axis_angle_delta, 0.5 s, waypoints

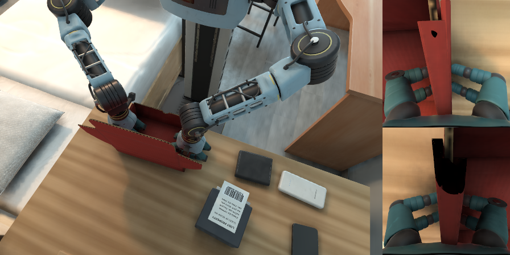R 512 -90 -7, 1 0 -100, -7 100 0, 5, tips 19 -10 108, 19 11 107, -19 11 107, -19 -10 107. L 500 135 -5, 1 -1 -100, -1 100 -1, 10, tips 19 13 109, 19 -13 109, -19 -14 109, -19 13 109. Base. Camera 759 211 699, -44 -13 -89, -36 93 4

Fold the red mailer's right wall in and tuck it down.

right position: 0.1 -0.2 0.2; rotation: -1.00 0.02 0.00 6.6; gripper: 0.0; thumb: 0.0 0.9 -0.7; index: 0.0 -1.5 -1.1; middle: 0.0 -1.5 -1.1; ring: 0.0 1.4 -1.1
left position: 0.0 0.1 -1.2; rotation: 0.84 0.55 -0.03 0.7; gripper: 2.1; thumb: 0.0 0.0 0.0; index: 0.0 -1.1 0.8; middle: 0.0 -0.1 0.4; ring: 0.0 -0.1 -0.1
base: 0.0 0.0 0.0
